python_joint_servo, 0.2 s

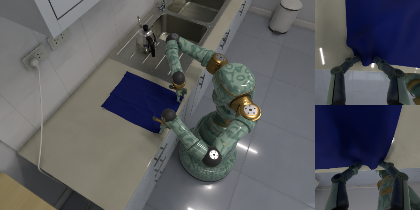R joints 114 51 -101 136 -75 78 38, 279 -96 860, -12 12 -99, -71 -71 0, 26, tips 0 -14 96, 0 23 96. L joints 93 34 -78 103 -96 90 -67, 437 58 860, 12 -13 -98, -71 -71 1, 20, tips 0 15 96, 0 -16 96. Torso joints 245. Camera 602 538 1869, -15 -53 -84, -96 28 0
right.servo_j([1.994, 0.888, -1.766, 2.374, -1.305, 1.354, 0.656])
right.gripper.move(0.026)
right.move_thumb(0.000, -0.014, 0.096)
right.move_index(0.000, 0.023, 0.096)
left.servo_j([1.629, 0.598, -1.367, 1.795, -1.679, 1.567, -1.177])
left.gripper.move(0.020)
left.move_thumb(0.000, 0.015, 0.096)
left.move_index(0.000, -0.016, 0.096)
torso.move(0.245)

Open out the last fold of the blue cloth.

right.servo_j([1.984, 0.877, -1.772, 2.367, -1.319, 1.347, 0.660])
right.gripper.move(0.022)
right.move_thumb(0.000, -0.009, 0.096)
right.move_index(0.000, 0.022, 0.097)
left.servo_j([1.626, 0.591, -1.374, 1.803, -1.690, 1.568, -1.163])
left.gripper.move(0.014)
left.move_thumb(0.000, 0.011, 0.097)
left.move_index(0.000, -0.013, 0.097)
